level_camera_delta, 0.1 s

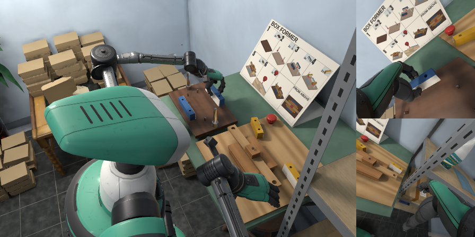R 137 737 409, 0 100 0, 98 0 20, 96, tips 15 -12 123, 21 106 124, 4 106 125, -13 107 122, -28 104 102. L 98 867 1013, 1 100 1, -92 1 -40, 21, tips 15 -29 124, 24 -65 125, 6 -65 125, -10 -43 56, -22 -42 51. Base. Camera 1743, -6 71 70, 100 8 0

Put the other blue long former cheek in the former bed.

R500500500i500500500r500500500 L500503499500500500485t502481494i498510497m500509497r500500500l500500500 B500500500
